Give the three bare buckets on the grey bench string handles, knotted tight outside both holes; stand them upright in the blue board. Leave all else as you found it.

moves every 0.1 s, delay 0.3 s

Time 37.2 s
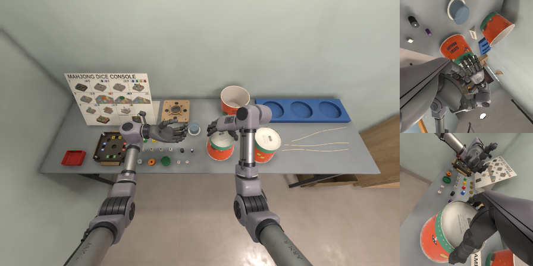C562 R526661331500600500403500526096t515480619i527613621m505613622r484607621l461600604e540637253 L478634331580440500440420500044t515483624i523424626m505423625r487423622l466423609e431640250 E500562

R500497500t500501500l498508495
R500498500
R500499500l499504497
Rl499502498
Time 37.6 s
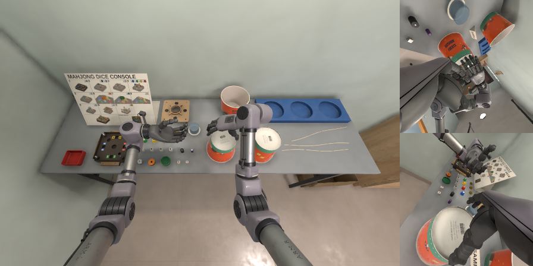C562 R526660331500600500403500526096t515479618i527614620m505615620r483613618l460604602e540637253 L478634331580440500440420500044t515483624i523424626m505423625r487423622l466423609e431640250 E500562

hold
R500500500
Rl499503498
Rt500498500i500501499m500501499r500502499
Rt500494498i501505496m500505496r499505496l498508494
Rt500491496i501508493m500508494r499507495l498510492
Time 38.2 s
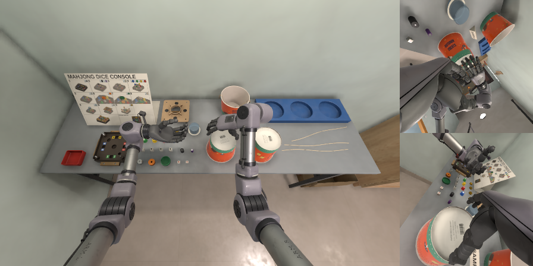C562 R526659331500600500403500526096t515480618i527614620m505615620r483614617l460605602e540637253 L478634331580440500440420500044t515483624i523424626m505423625r487423622l466423609e431640250 E500562

Rt500491493i501510492m500510492r499509493l497512488
Rt500491493i501508493m500508494r499508494
Rm500505496r499506495l499506494
Rl499503497
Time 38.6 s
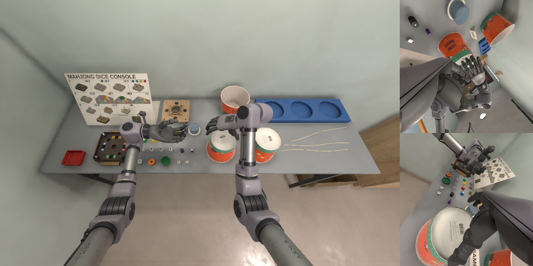C562 R526659331500600500403500526096t515474617i528622614m505623614r482621612l457615593e540637253 L478634331580440500440420500044t515483624i523424626m505423625r487423622l466423609e431640250 E500562

Rt500497497l499503497
R501500500
Rt500499499
R502501499
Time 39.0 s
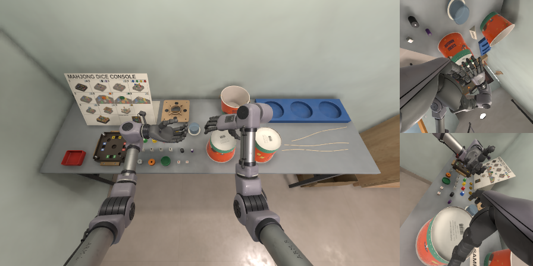C562 R526659331500600500403500526096t515467610i528626609m505627611r482627607l456620588e540637253 L478634331580440500440420500044t515483624i523424626m505423625r487423622l466423609e431640250 E500562

R502501498
R503501498
R503501499
R502501499
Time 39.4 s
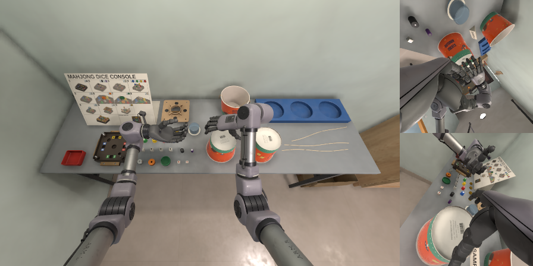C562 R526659331500600500403500526096t515466609i528626609m505628611r482627607l456620588e540637253 L478634331580440500440420500044t515483624i523424626m505423625r487423622l466423609e431640250 E500562

R502502499
R502503499
R502506499
R501510499
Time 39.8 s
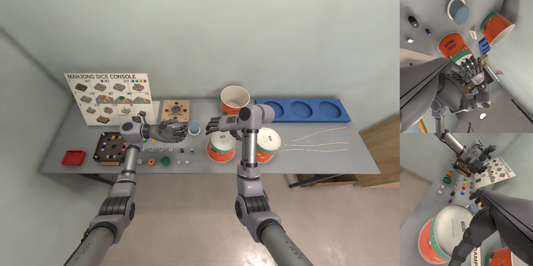C562 R527660330500600500403500526096t515466609i528626609m505628611r482627607l456620588e541638253 L478634331580440500440420500044t515483624i523424626m505423625r487423622l466423609e431640250 E500562

R501514499
R500515500
R500512500
R500508500
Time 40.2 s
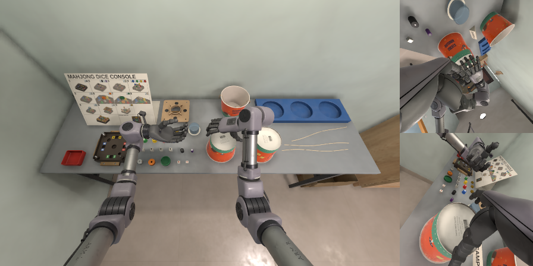C562 R528664330500600500403500526096t515466609i528626609m505628611r482627607l456620588e542639251 L478634331580440500440420500044t515483624i523424626m505423625r487423622l466423609e431640250 E500562

hold
hold
hold
Rt500503502i500498502m500497503r500496503l501496504
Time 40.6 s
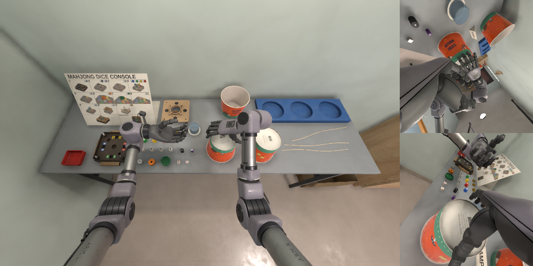C562 R528668330500600500403500526096t515466609i528626609m505628611r482627607l456620588e543640250 L478634331580440500440420500044t515483624i523424626m505423625r487423622l466423609e431640250 E500562

Rt500505506i499495505m500493506r501493506l502493507
Rt500510508i499492507m500490508r501490508l501495505
Rt500507505i499490508m500495504r501495504l501496504
Rt500505503i499495504m500495504r501495504l501498502
Rt500499500i500499500m500499500r500496503l501497502
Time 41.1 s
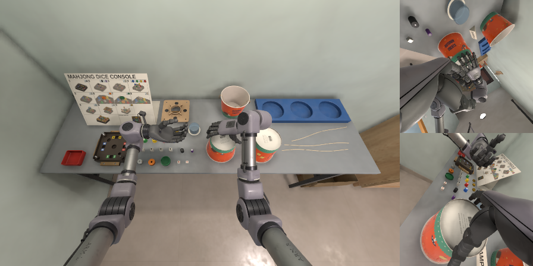C562 R528668330500600500403500526096t515469613i528624612m505623615r482623611l458614595e543640250 L478634331580440500440420500044t515483624i523424626m505423625r487423622l466423609e431640250 E500562

R500501500t500503502i500498500m500498500r501495503l501497502
Rt500507503i500496501m500497500
Rt500510505i500496502m500497501
Rt499507503i500496502m500497501
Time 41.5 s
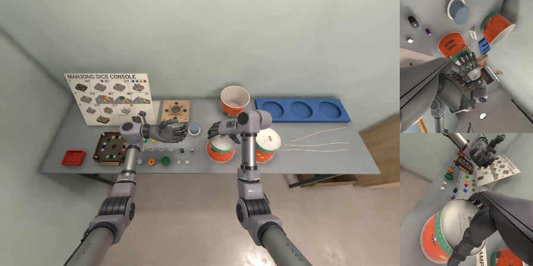C562 R528668330500600500403500526096t515473616i527618616m505619618r483615617l459609598e543640250 L478634331580440500440420500044t515483624i523424626m505423625r487423622l466423609e431640250 E500562

Rt499507503i500494503m500495502r500498501l500499501
Rt500507503i500494503
Ri500495502
Ri500496502l500499501
Ri500496502
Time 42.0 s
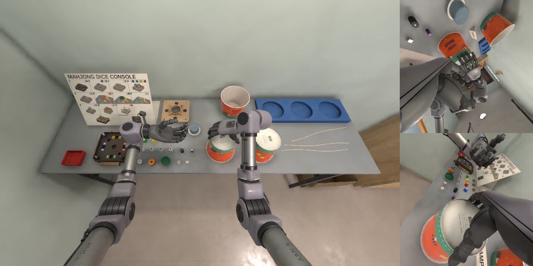C562 R528668330500600500403500526096t514477618i527616618m505617618r483612618l459608599e543640250 L478634331580440500440420500044t515483624i523424626m505423625r487423622l466423609e431640250 E500562

R500499500i500496502
R500496500
R500493500
R500491500i500497501
R500493500i500497501
R500496500i500497501
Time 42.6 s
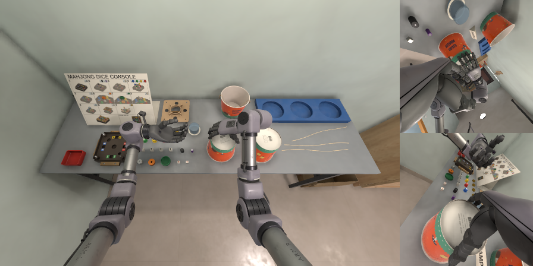C562 R528667330500600500403500526096t515477619i527615618m505616619r483612618l459607600e543639251 L478634331580440500440420500044t515483624i523424626m505423625r487423622l466423609e431640250 E500562

Rt501505502i500497501
Ri501497501m499497501
Ri501498501m499497501
Ri501498501m499497501
